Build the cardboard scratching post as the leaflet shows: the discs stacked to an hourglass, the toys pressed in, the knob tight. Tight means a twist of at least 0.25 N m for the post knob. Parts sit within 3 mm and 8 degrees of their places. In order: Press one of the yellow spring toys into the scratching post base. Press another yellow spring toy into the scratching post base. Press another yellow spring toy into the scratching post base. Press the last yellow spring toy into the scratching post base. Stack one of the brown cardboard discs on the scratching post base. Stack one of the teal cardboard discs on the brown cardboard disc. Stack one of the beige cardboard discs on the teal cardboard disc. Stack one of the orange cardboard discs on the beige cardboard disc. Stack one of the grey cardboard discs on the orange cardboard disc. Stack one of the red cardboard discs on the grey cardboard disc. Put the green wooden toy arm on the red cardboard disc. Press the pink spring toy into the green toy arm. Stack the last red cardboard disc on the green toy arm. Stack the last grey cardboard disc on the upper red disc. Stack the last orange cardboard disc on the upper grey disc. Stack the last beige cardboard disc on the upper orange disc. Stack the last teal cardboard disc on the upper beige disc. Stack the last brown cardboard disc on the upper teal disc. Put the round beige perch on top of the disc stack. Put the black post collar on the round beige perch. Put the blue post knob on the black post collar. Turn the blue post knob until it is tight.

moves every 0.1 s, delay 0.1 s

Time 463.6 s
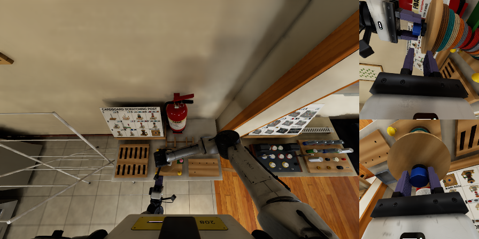C569 R479711254502600500402502520039e555637269 L470709231510502600497600498024e413651165 E500569

hold
hold
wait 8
R500499500500503500500
R500499500500509500500
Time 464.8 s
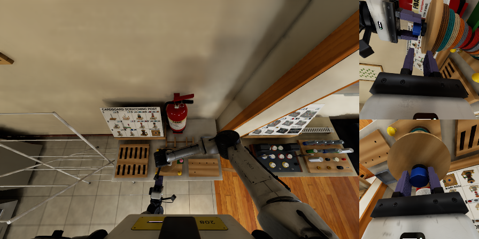C569 R479711254502600500402502522039e555637268 L470709231510502600497600498024e413651165 E500569

R500499500500514500500
R499499500500515500500
R499499500500515500500
R500499500500516500500
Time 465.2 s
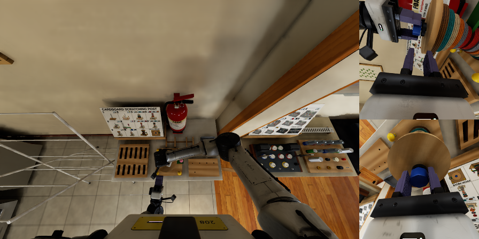C569 R478711254502600500409502541039e556640266 L470709231510502600497600498024e413651165 E500569

R500499500500516500500
R500499500500516500500
R500499500500516500500
R500499500500515500500
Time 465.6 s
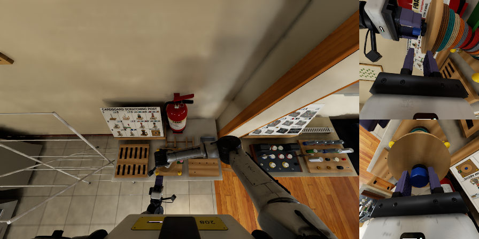C569 R478711254502600499422502562039e557642263 L470709231510502600497600498024e413651165 E500569

R500499500500515500500
R500499500500516500500
R500499500500516500500
R500499501500515500500
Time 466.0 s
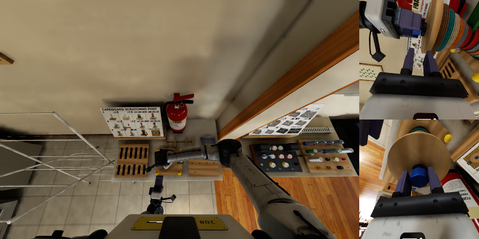C569 R478711254502600499438502578039e558645260 L470709231510502600497600498024e413651165 E500569

R500499501500515500500
R500499501500516500500
R500499500500516500500
R500499500500515500500
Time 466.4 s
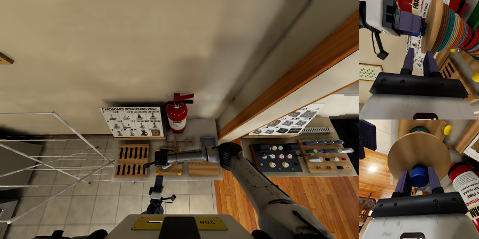C569 R477711254502600499458502591039e559647256 L470709231510502600497600498024e413651165 E500569

R500499500500512500500
R500499501500507500500
hold
hold
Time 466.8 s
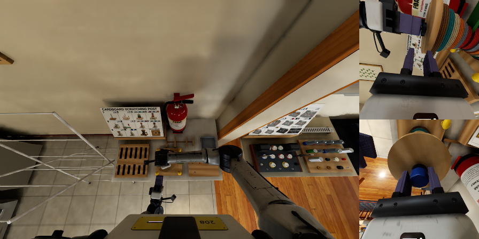C569 R477711254501600498468502595039e559649254 L470709230510502600497600498024e413651165 E500569

R500499500500506500500
R500499500500520500500
R500499500500531500500
R500499500500535499500
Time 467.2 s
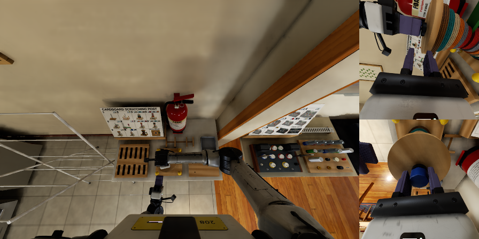C569 R477711255501600498494502600039e559651250 L470709231510502600497600498024e413651165 E500569

R500499500500536499500
R499499500500536500500
R499499501500536500500
R500499501500536500500
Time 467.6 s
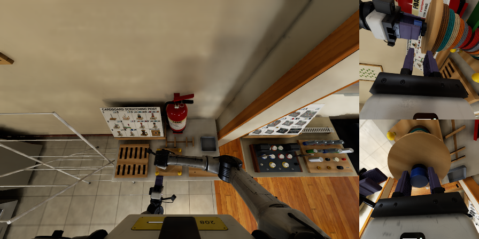C569 R477711255500600498546502589039e559656241 L470709231510502600497600498024e413651165 E500569

R500499501501535500500
R500499501500535500500
R499499501500536500500
R499499501500536499500
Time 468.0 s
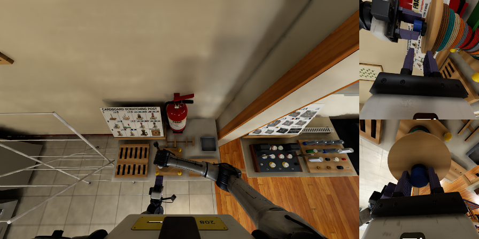C569 R478711256499600498585502553039e557660232 L470709230510502600497600498024e413651165 E500569

R500499501500535500500
R500499501501535500500
R500499501501535499500
R500499501500536500500
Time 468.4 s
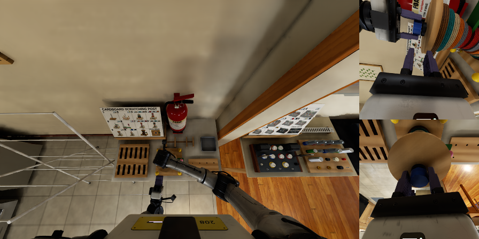C569 R478711257499600499600501503039e553662221 L470709230510502600497600498024e413651165 E500569

R500500501500536500500
R500500501500535499500
R500500501500535500500
R500500501500535500500
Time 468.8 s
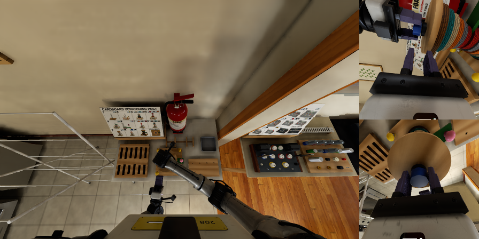C569 R479711257498600499588501452039e547663211 L470709230510502600497600498024e413651165 E500569

R500500500500536499500
R500500500500529499500
R500500500500515500500
hold
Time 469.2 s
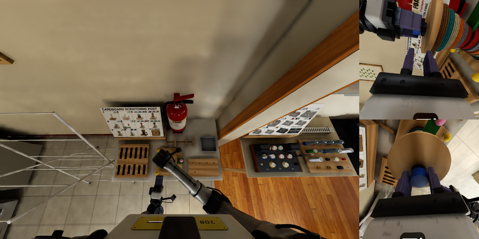C569 R479711256498600500562501422039e542663204 L470709231510502600497600498024e413651165 E500569

hold
R500500500500500500521
hold
hold
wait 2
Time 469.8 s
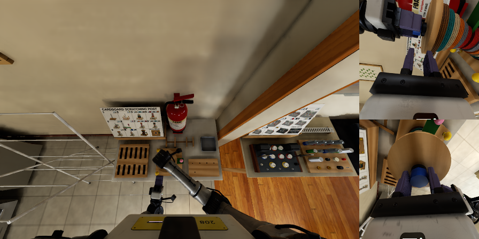C569 R479711256498600500562501422045e542663203 L470709231510502600497600498024e413651165 E500569

hold
hold
hold
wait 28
Re506501508
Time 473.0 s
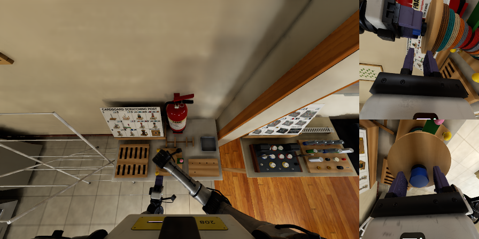C569 R479711256498600500562501422060e542663203 L470709231510502600497600498024e413651165 E500569

Re516502523
Re523501534
Re523499538
Re521496540
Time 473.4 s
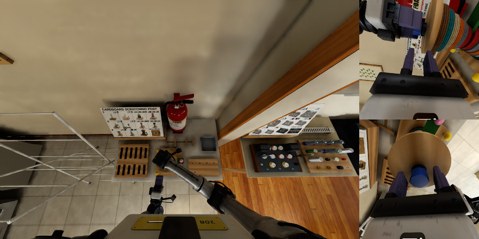C569 R479711256499600501562501422060e550663216 L470709231510502600497600498024e413651165 E500569

Re519493541
Re516490541
R500500500e513488541
Re510486541
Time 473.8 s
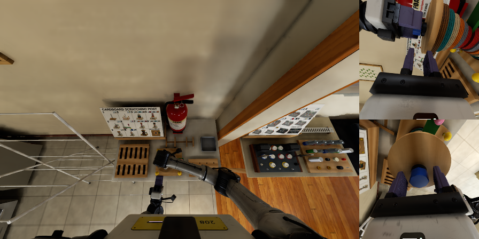C569 R479711256499600501562502422060e557659233 L470709231510502600497600498024e413651165 E500569

Re508484542
Re505483537
hold
hold
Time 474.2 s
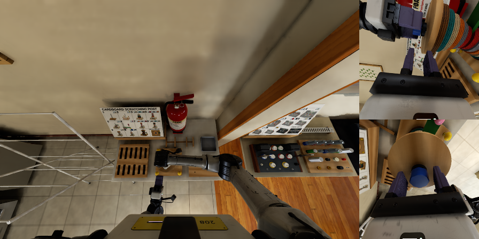C569 R479711256499600501562501422060e559653247 L470709231510502600497600498024e413651165 E500569

hold
hold
hold
R500500500500494500500
